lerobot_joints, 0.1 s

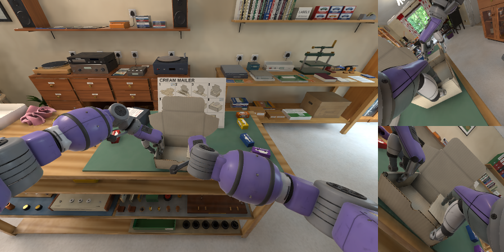R joints 70 26 -72 108 2 -82 65, 540 -27 925, 31 -10 -95, 95 11 30, 52, tips 15 0 124, 15 91 126, 7 44 74, -10 41 66. L joints 91 35 -82 58 122 -65 -81, 564 136 905, 1 -11 -99, 0 99 -11, 0, tips 16 -39 123, 16 -57 124, 6 -45 63, -10 -43 55. Torso joints 471. Base. Head 0 38. Camera 152 0 1373, 79 0 -61, 0 -100 0
{"right_j1.pos": 70.4, "right_j2.pos": 25.9, "right_j3.pos": -72.2, "right_j4.pos": 108.0, "right_j5.pos": 2.2, "right_j6.pos": -82.2, "right_j7.pos": 65.2, "right_grip.pos": 54, "right_thumb_x.pos": 14.6, "right_thumb_y.pos": 0.3, "right_thumb_z.pos": 124.0, "right_index_x.pos": 15.2, "right_index_y.pos": 91.4, "right_index_z.pos": 125.5, "right_middle_x.pos": 6.5, "right_middle_y.pos": 43.5, "right_middle_z.pos": 74.4, "right_ring_x.pos": -10.1, "right_ring_y.pos": 40.5, "right_ring_z.pos": 65.6, "left_j1.pos": 91.4, "left_j2.pos": 34.5, "left_j3.pos": -82.4, "left_j4.pos": 57.6, "left_j5.pos": 121.9, "left_j6.pos": -65.4, "left_j7.pos": -81.2, "left_grip.pos": 0, "left_thumb_x.pos": 16.2, "left_thumb_y.pos": -39.4, "left_thumb_z.pos": 123.0, "left_index_x.pos": 16.4, "left_index_y.pos": -56.8, "left_index_z.pos": 124.3, "left_middle_x.pos": 6.2, "left_middle_y.pos": -44.9, "left_middle_z.pos": 63.0, "left_ring_x.pos": -10.0, "left_ring_y.pos": -42.7, "left_ring_z.pos": 55.4, "t1.pos": 470.9, "forward.pos": 0.0, "left.pos": 0.0, "turn_left.pos": 0.0, "pan.pos": 0.1, "tilt.pos": 38.0}

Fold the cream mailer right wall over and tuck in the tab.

{"right_j1.pos": 74.4, "right_j2.pos": 19.6, "right_j3.pos": -73.4, "right_j4.pos": 100.0, "right_j5.pos": 8.4, "right_j6.pos": -89.2, "right_j7.pos": 57.3, "right_grip.pos": 52, "right_thumb_x.pos": 15.2, "right_thumb_y.pos": 2.1, "right_thumb_z.pos": 124.3, "right_index_x.pos": 14.7, "right_index_y.pos": 90.4, "right_index_z.pos": 125.6, "right_middle_x.pos": 6.5, "right_middle_y.pos": 43.4, "right_middle_z.pos": 74.7, "right_ring_x.pos": -10.1, "right_ring_y.pos": 40.5, "right_ring_z.pos": 64.9, "left_j1.pos": 91.1, "left_j2.pos": 34.0, "left_j3.pos": -82.5, "left_j4.pos": 56.7, "left_j5.pos": 121.9, "left_j6.pos": -65.5, "left_j7.pos": -81.7, "left_grip.pos": 0, "left_thumb_x.pos": 19.5, "left_thumb_y.pos": -74.4, "left_thumb_z.pos": 103.0, "left_index_x.pos": 24.3, "left_index_y.pos": -18.9, "left_index_z.pos": 99.4, "left_middle_x.pos": 6.1, "left_middle_y.pos": -45.0, "left_middle_z.pos": 62.9, "left_ring_x.pos": -9.9, "left_ring_y.pos": -41.9, "left_ring_z.pos": 55.9, "t1.pos": 470.6, "forward.pos": -0.1, "left.pos": -0.2, "turn_left.pos": 0.0, "pan.pos": -0.1, "tilt.pos": 38.0}
